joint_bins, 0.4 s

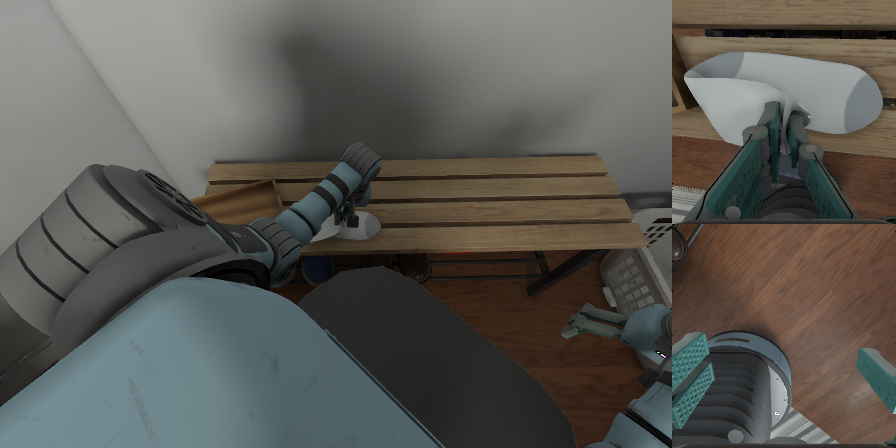R joints 32 0 84 0 -115 0, 455 -212 650, 0 0 -100, 0 -100 0, 120. L joints 18 13 74 1 -92 43, 403 343 535, -1 20 -98, 73 -67 -14, 6. Torso joints 172. Camera 84 47 1238, 36 35 -86, 69 -72 -1

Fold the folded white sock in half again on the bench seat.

128 128 129 128 128 128 255 162 124 61 129 148 101 15 128
